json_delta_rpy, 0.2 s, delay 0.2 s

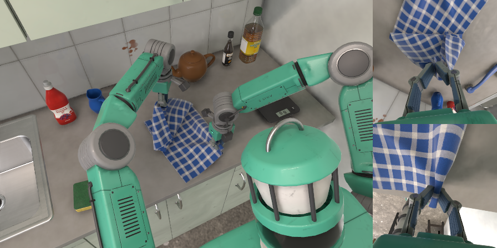R 446 -90 63, 1 -1 -100, 5 -100 1, 7. L 622 51 185, 4 0 -100, -82 57 -3, 5. Base. Camera 12 226 884, 55 -24 -80, -40 -92 0

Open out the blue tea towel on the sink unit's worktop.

{"right": {"position": {"x": 10.7, "y": -31.7, "z": 29.7}, "rotation": {"roll": -0.5, "pitch": -1.5, "yaw": 7.5}, "grip": 0.05}, "left": {"position": {"x": -7.8, "y": 7.7, "z": 19.5}, "rotation": {"roll": 0.6, "pitch": -1.6, "yaw": -4.1}, "grip": 0.00}}
